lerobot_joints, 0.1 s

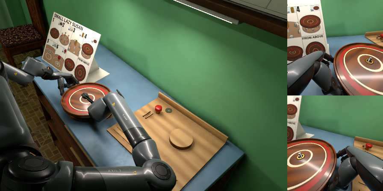R joints 61 36 -69 109 -141 58 -88, 444 146 35, -11 49 -87, 99 16 -3, 59, tips 17 -6 123, 28 95 126, 6 44 74, -13 40 67. L joints 86 135 -141 135 7 -4 109, 382 374 35, 15 -48 -86, -93 -35 4, 60, tips 17 7 123, 28 -95 126, 6 -44 75, -13 -40 66. Torso joints 630. Base. Camera 126 -526 776, 47 59 -65, 80 -60 4
{"right_j1.pos": 61.3, "right_j2.pos": 36.0, "right_j3.pos": -68.6, "right_j4.pos": 109.3, "right_j5.pos": -141.3, "right_j6.pos": 57.7, "right_j7.pos": -88.0, "right_grip.pos": 62, "right_thumb_x.pos": 17.1, "right_thumb_y.pos": -6.2, "right_thumb_z.pos": 122.8, "right_index_x.pos": 28.0, "right_index_y.pos": 95.5, "right_index_z.pos": 126.4, "right_middle_x.pos": 5.6, "right_middle_y.pos": 44.1, "right_middle_z.pos": 74.5, "right_ring_x.pos": -13.1, "right_ring_y.pos": 40.3, "right_ring_z.pos": 66.6, "left_j1.pos": 86.2, "left_j2.pos": 134.7, "left_j3.pos": -141.0, "left_j4.pos": 135.2, "left_j5.pos": 6.8, "left_j6.pos": -3.6, "left_j7.pos": 108.8, "left_grip.pos": 62, "left_thumb_x.pos": 17.4, "left_thumb_y.pos": 7.1, "left_thumb_z.pos": 122.7, "left_index_x.pos": 27.9, "left_index_y.pos": -94.9, "left_index_z.pos": 126.4, "left_middle_x.pos": 5.6, "left_middle_y.pos": -43.9, "left_middle_z.pos": 74.9, "left_ring_x.pos": -13.1, "left_ring_y.pos": -40.1, "left_ring_z.pos": 66.3, "t1.pos": 630.0, "forward.pos": 0.0, "left.pos": 0.0, "turn_left.pos": 0.0}

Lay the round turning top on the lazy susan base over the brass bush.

{"right_j1.pos": 61.2, "right_j2.pos": 36.4, "right_j3.pos": -68.8, "right_j4.pos": 109.6, "right_j5.pos": -141.0, "right_j6.pos": 57.4, "right_j7.pos": -88.2, "right_grip.pos": 65, "right_thumb_x.pos": 21.1, "right_thumb_y.pos": -8.2, "right_thumb_z.pos": 122.8, "right_index_x.pos": 28.0, "right_index_y.pos": 97.5, "right_index_z.pos": 125.4, "right_middle_x.pos": 5.6, "right_middle_y.pos": 44.1, "right_middle_z.pos": 74.6, "right_ring_x.pos": -13.2, "right_ring_y.pos": 40.3, "right_ring_z.pos": 66.7, "left_j1.pos": 86.2, "left_j2.pos": 134.7, "left_j3.pos": -141.1, "left_j4.pos": 134.8, "left_j5.pos": 6.8, "left_j6.pos": -3.0, "left_j7.pos": 108.6, "left_grip.pos": 64, "left_thumb_x.pos": 21.2, "left_thumb_y.pos": 8.0, "left_thumb_z.pos": 122.7, "left_index_x.pos": 27.9, "left_index_y.pos": -96.3, "left_index_z.pos": 125.4, "left_middle_x.pos": 5.6, "left_middle_y.pos": -43.3, "left_middle_z.pos": 74.6, "left_ring_x.pos": -13.4, "left_ring_y.pos": -40.9, "left_ring_z.pos": 65.5, "t1.pos": 630.0, "forward.pos": 0.0, "left.pos": 0.0, "turn_left.pos": 0.0}
